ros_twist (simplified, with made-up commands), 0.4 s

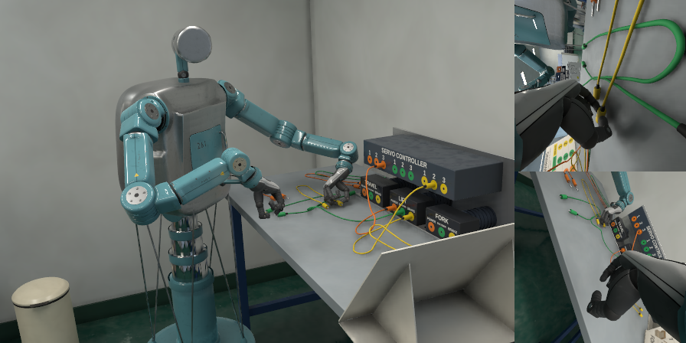R 446 -162 111, 23 -8 -97, 30 95 0, 13, tips 17 27 107, 17 66 108, 6 44 74. L 510 267 9, 45 -42 -79, 69 73 0, 4, tips 18 -33 106, 18 -59 108, 7 -44 68. Base. Camera 1084 -1458 653, -45 85 -26, 89 45 -7

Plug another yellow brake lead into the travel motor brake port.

right_twist: {linear: {x: 0.000, y: 0.000, z: 0.000}, angular: {x: 0.00, y: 0.00, z: 0.00}}
right_gripper: {position: 0.013}
right_thumb: {thumb_x: 0.000, thumb_y: 0.000, thumb_z: 0.000}
right_index: {index_x: 0.000, index_y: 0.000, index_z: 0.000}
right_middle: {middle_x: 0.000, middle_y: 0.000, middle_z: 0.000}
left_twist: {linear: {x: 0.000, y: 0.000, z: 0.026}, angular: {x: 0.00, y: 0.00, z: 0.00}}
left_gripper: {position: 0.000}
left_thumb: {thumb_x: 0.000, thumb_y: 0.000, thumb_z: 0.000}
left_index: {index_x: 0.000, index_y: 0.000, index_z: 0.000}
left_middle: {middle_x: 0.000, middle_y: 0.000, middle_z: -0.006}
cmd_vel: {linear: {x: 0.000, y: 0.000}, angular: {z: 0.000}}
